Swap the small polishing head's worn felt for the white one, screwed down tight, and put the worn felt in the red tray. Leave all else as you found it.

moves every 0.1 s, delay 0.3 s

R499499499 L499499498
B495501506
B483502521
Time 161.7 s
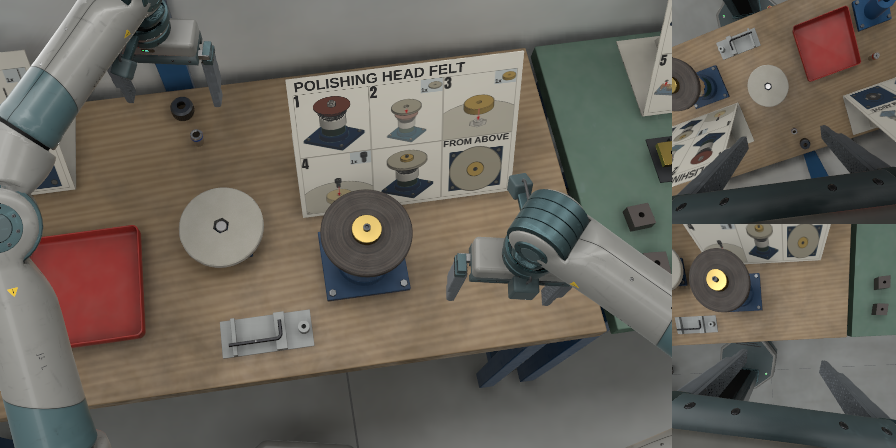C567 R562754327500600500600500495128e625702273 L438746407500600500400500505128e399699333

B469503538
B460504550
B458505552
B464504544
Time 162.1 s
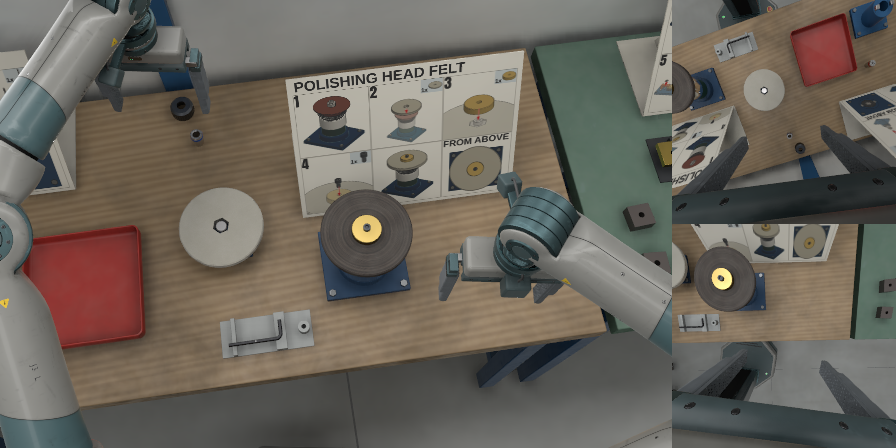C567 R557755328499600499600501499128e623702274 L430747401499600499400499501128e396699328

B476502529
B491500512
L504503506
hold
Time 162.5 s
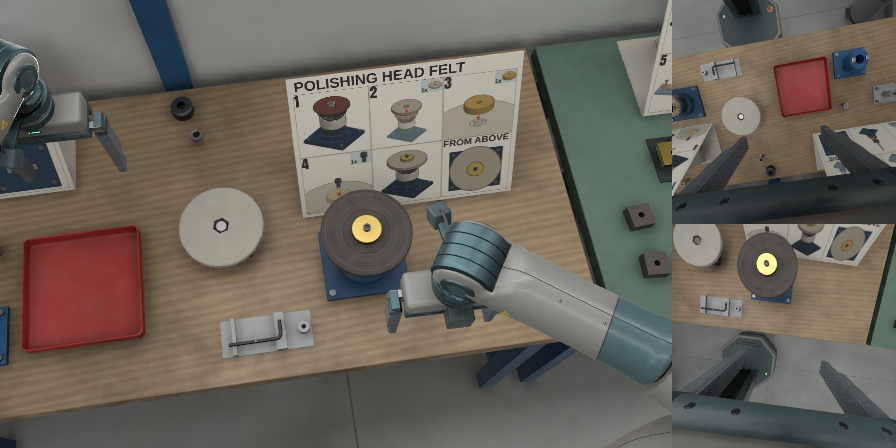C567 R538753317500600501599500513128e612702277 L401745372501600501401501487128e379699297

hold
hold
hold
hold
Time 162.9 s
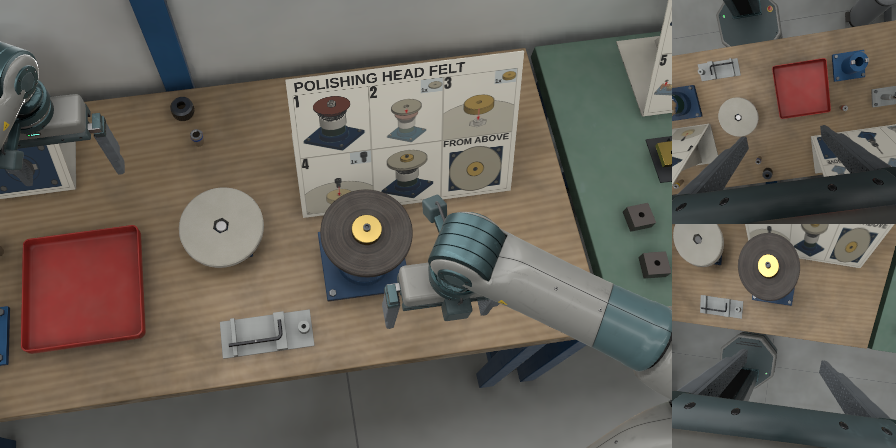C567 R539755321500600499599500514128e611702279 L402747374500600499401500486128e378700294

hold
hold
hold
hold
